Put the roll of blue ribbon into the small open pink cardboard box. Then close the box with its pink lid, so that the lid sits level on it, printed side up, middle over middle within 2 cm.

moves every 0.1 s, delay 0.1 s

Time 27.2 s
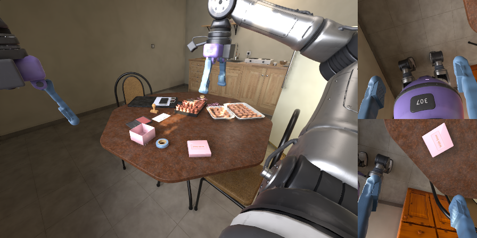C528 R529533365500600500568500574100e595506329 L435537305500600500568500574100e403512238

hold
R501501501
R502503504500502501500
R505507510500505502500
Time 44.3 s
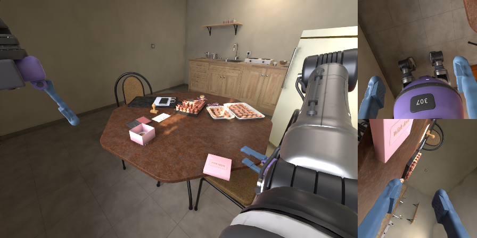C528 R564598355449514585475403501048e590515339 L435537305500600500568500574100e403512238

R490500476493487507500
R492500478494488506500
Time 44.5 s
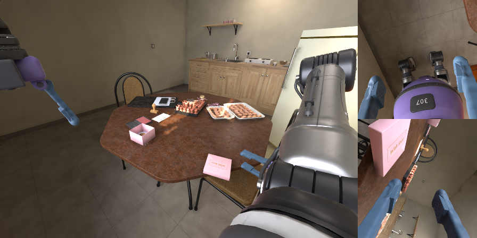C528 R562598350439516578480402505048e589516339 L435537305500600500568500574100e403512238

R494500481495490505500
R496499485496492504500
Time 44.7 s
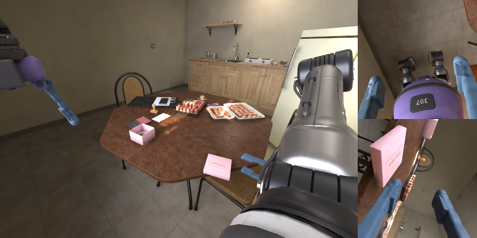C528 R560598345432517572484402507048e589517340 L435537305500600500568500574100e403512238

R497499488496494503500
R498499491497496502500
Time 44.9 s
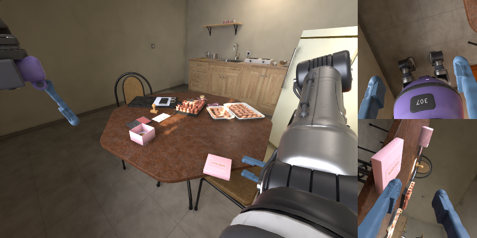C528 R559597342428517567486401510048e589517340 L435537305500600500568500574100e403512238

R498500495498497501500
R499500498
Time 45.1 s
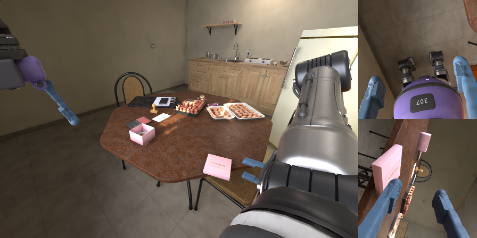C528 R559597340426517565487402511048e589517340 L435537305500600500568500574100e403512238

hold
hold
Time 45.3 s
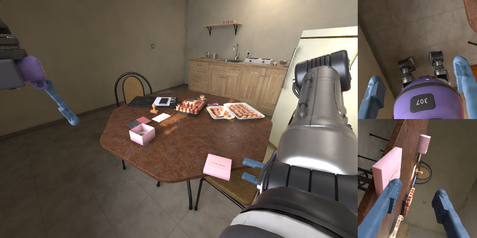C528 R559597340425518564487402512048e589517340 L435537305500600500568500574100e403512238

R498512503
R496525505500500500503
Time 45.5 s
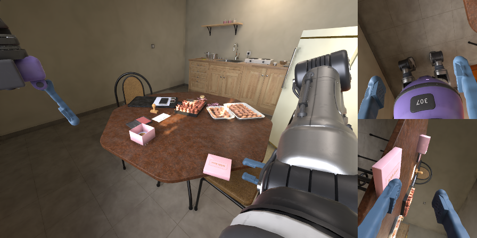C528 R558599340425518564487402512048e590518340 L435537305500600500568500574100e404512238

R495534506500500500503
R494536507500500500495
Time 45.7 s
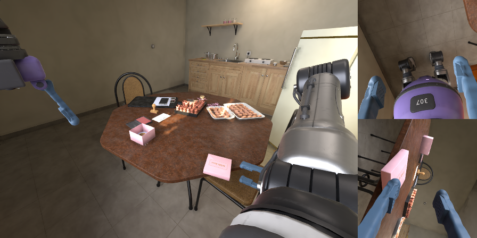C528 R557607341425517564487401511051e593525340 L435537305500600500568500574100e403512238

R494533507
R493527508500501499494
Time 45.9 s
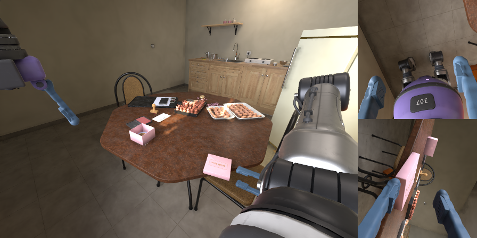C528 R556614343425517564487401511046e595531339 L435537305500600500568500574100e403512238

R490517509
R489509510
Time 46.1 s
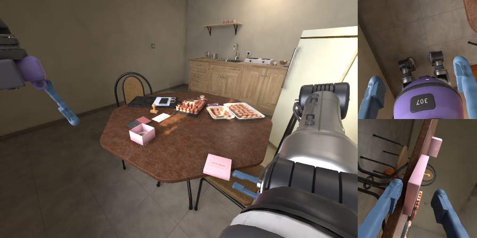C528 R554618345426517565487401511045e596534339 L435537305500600500568500574100e403512238

R488504510
R490503509
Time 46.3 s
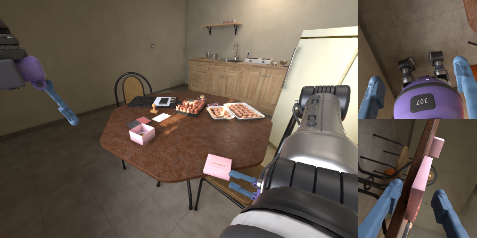C528 R551619347426517565487401511045e597535339 L435537305500600500568500574100e403512238

R494501506500500500503
R498500502500500500503
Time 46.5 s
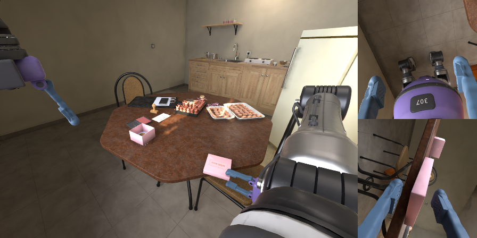C528 R550620349426517565487401511047e597535339 L435537305500600500568500574100e403512238

R500500500500500500497
R500500499500500500461
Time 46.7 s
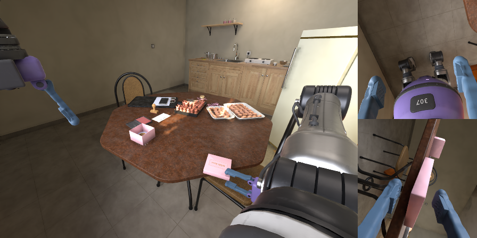C528 R550620349426517565487401511044e597535339 L435537305500600500568500574100e403512238

hold
hold
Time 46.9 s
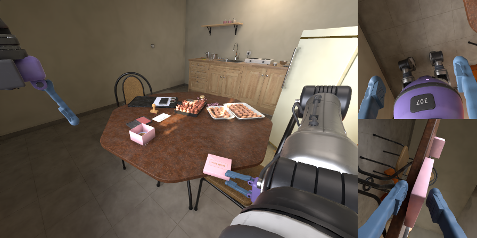C528 R549620349426517565487401511020e597535339 L435537305500600500568500574100e403512238

hold
hold
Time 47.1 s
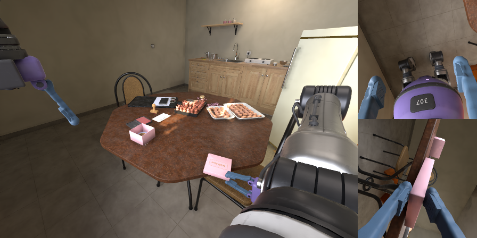C528 R549620349426517565487401511019e597535339 L435537305500600500568500574100e403512238

hold
R498485501
R494471503
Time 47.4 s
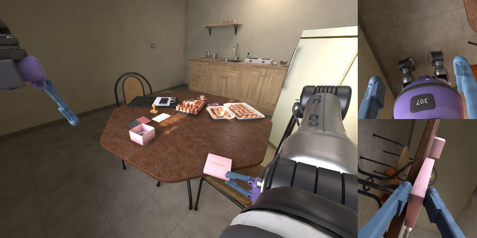C528 R549617349426517565487401511019e596532339 L435537305500600500568500574100e403512237

R481467509
R467469516500502501500
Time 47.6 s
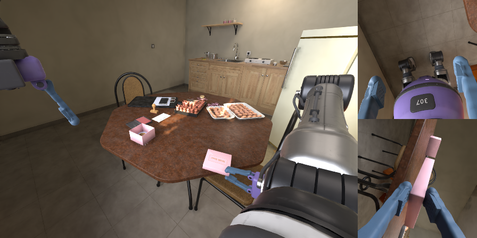C528 R546610351426517565487402511019e594524339 L435537305500600500568500574100e403512238

R459475521
R456481523500502500500
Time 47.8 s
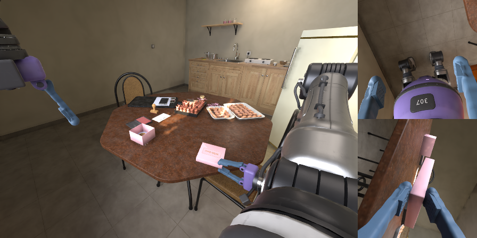C528 R537604355427517566488401512019e592519338 L435537305500600500568500574100e403512238

R454484525500503500500
R453485525500503500500
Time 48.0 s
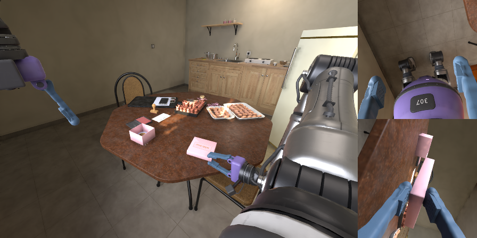C528 R526601361429517568488401512019e593517337 L435537305500600500568500574100e403512238

R453485524500502500500
R453485524500502500500
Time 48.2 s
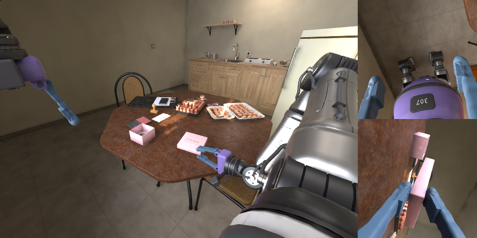C528 R516597366430517569488401512019e594519337 L435537305500600500568500574100e403512238

R453485524500503500500
R453486525500503500500
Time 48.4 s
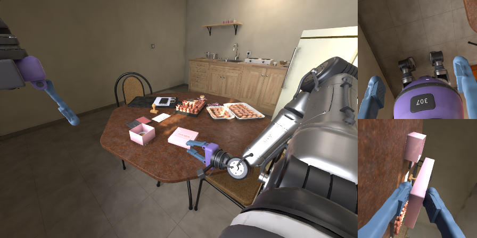C528 R506594371431517571488401512019e595524337 L435537305500600500568500574100e403512238

R453488525500503500500
R453490525500503500500
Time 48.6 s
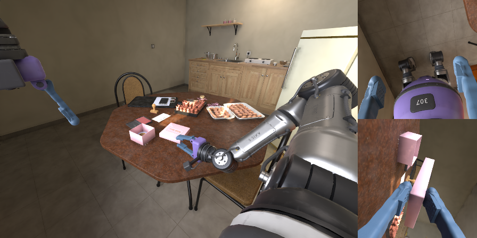C528 R495591377433517572489401512019e596534339 L435537305500600500568500574100e403512238

R453493526500503500500
R452495526500503500500
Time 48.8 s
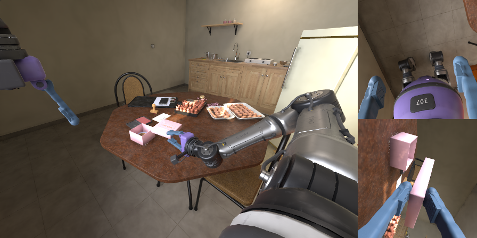C528 R485589382435517574489401513019e595549341 L435537305500600500568500574100e403512238

R451498526500503500500
R450501525
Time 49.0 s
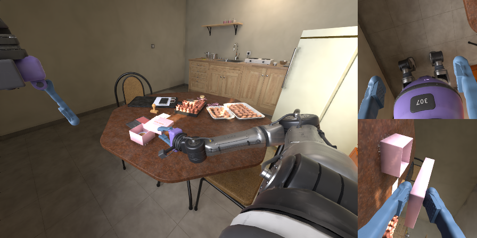C528 R474588388436517575489401513019e588567342 L435537305500600500568500574100e403512238

R451502524500502500500
R456502521500503499500
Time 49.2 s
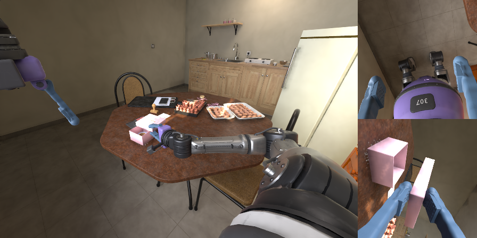C528 R464588393437517576490401513019e578578343 L435537305500600500568500574100e403512238

R465502516
R475502511
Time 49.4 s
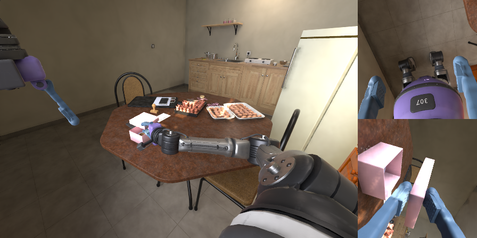C528 R456588397439517577489401513019e569583345 L435537305500600500568500574100e403512238

R487503505
hold
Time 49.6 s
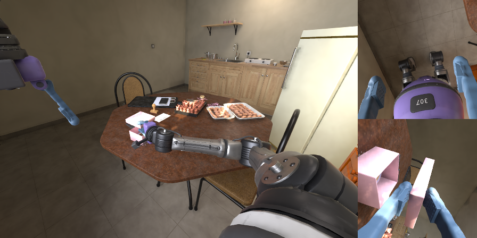C528 R452589398439517577489402513019e565584345 L435537305500600500568500574100e403512238

R500501500
hold
hold
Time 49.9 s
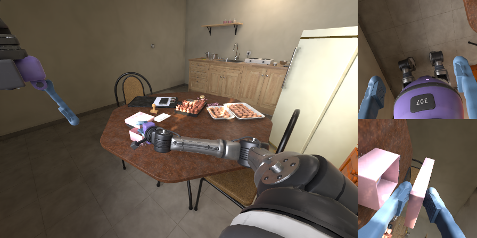C528 R452589398439517577489402513019e565585345 L435537305500600500568500574100e403512238

hold
R501513501500501500500
R501525501
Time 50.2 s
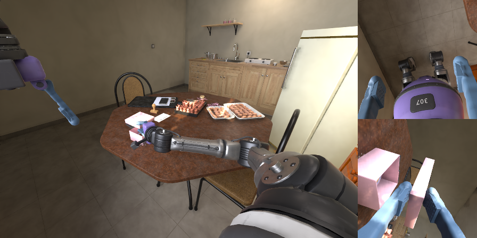C528 R452591399439518577489402514019e565585345 L435537305500600500568500574100e403512238

R500528500
R500525500
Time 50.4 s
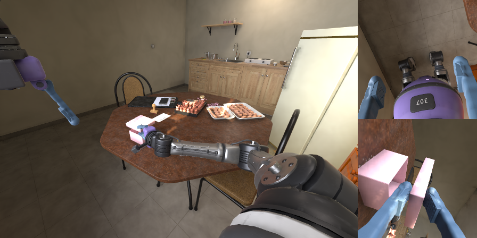C528 R452597399439517578489402513019e565588343 L435537305500600500568500574100e403512238

R500521500
R500515500500500500514
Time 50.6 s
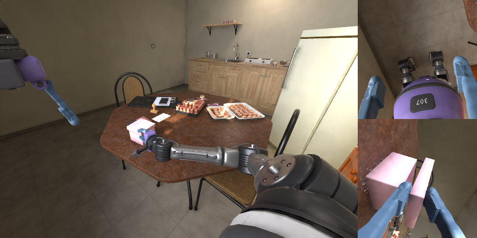C528 R452602399439517578489402513019e565591341 L435537305500600500568500574100e403512238

R500508500500500500509
hold
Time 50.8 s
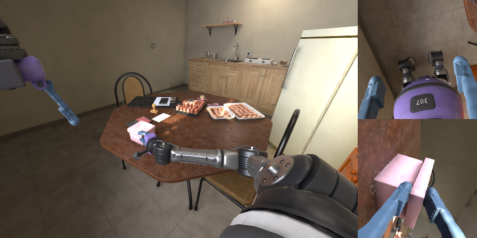C528 R452604399439517578489401513021e565592341 L435537305500600500568500574100e403512238

hold
R500501499500500500508
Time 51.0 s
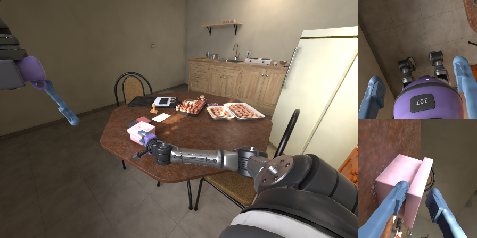C528 R452604399439517578489401513028e565592341 L435537305500600500568500574100e403512238

R501505498
R501509496500501500500
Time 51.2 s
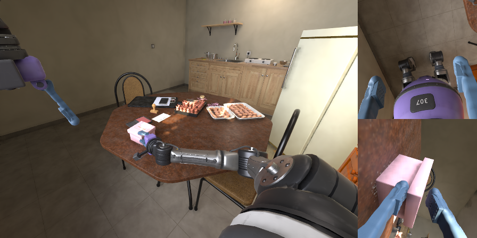C528 R453605398439517578489401513030e565592340 L435537305500600500568500574100e403512238

R502507493500506500500
R503503490500511500500
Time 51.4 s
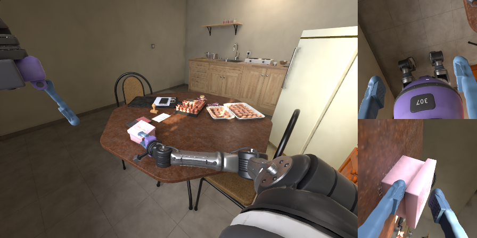C528 R453607397442517580490401514036e564594339 L435537305500600500568500574100e403512238

R503499488500514500500
R502498488500516500495
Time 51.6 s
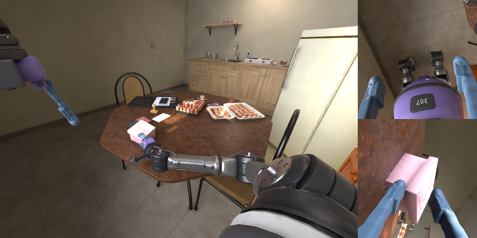C528 R454607394451517585491401515036e560598337 L435537305500600500568500574100e403512238

R502497493500517500500
R501496498500516500494
